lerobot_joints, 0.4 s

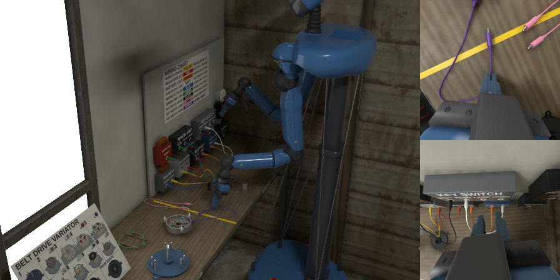R joints -10 7 124 0 -98 0, 541 -139 271, 54 9 -84, 17 -99 0, 26. L joints 32 -16 105 -7 -73 24, 333 406 18, 18 25 -95, 82 -57 0, 2. Torso joints 788. Base. Camera -502 2209 1256, 39 -82 -41, -90 -43 1
{"right_j1.pos": -9.6, "right_j2.pos": 7.4, "right_j3.pos": 123.9, "right_j4.pos": -0.2, "right_j5.pos": -98.4, "right_j6.pos": -0.2, "right_grip.pos": 27, "left_j1.pos": 32.1, "left_j2.pos": -16.1, "left_j3.pos": 105.1, "left_j4.pos": -7.2, "left_j5.pos": -72.6, "left_j6.pos": 24.0, "left_grip.pos": 2, "t1.pos": 787.7, "forward.pos": 0.0, "left.pos": 0.0, "turn_left.pos": 0.0}

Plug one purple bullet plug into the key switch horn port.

{"right_j1.pos": -9.6, "right_j2.pos": 7.4, "right_j3.pos": 123.9, "right_j4.pos": -0.2, "right_j5.pos": -98.4, "right_j6.pos": -0.2, "right_grip.pos": 27, "left_j1.pos": 32.1, "left_j2.pos": -16.1, "left_j3.pos": 105.1, "left_j4.pos": -7.2, "left_j5.pos": -72.5, "left_j6.pos": 24.0, "left_grip.pos": 28, "t1.pos": 787.7, "forward.pos": 0.0, "left.pos": -0.1, "turn_left.pos": 0.0}
